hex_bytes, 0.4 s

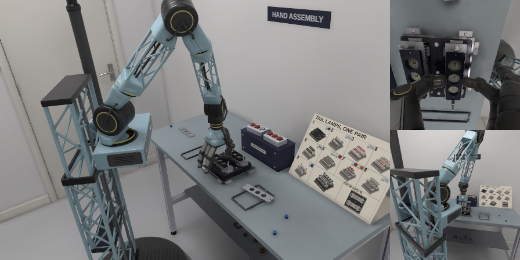R 32 863 1345, 1 100 0, -86 1 -51, 30, tips 0 -29 157, 30 95 176, 0 24 159, -30 94 176. Base. Camera 936, -5 46 89, 99 10 0

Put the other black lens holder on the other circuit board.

801802786800800800E6B800800800800800800800800800800800800800800800
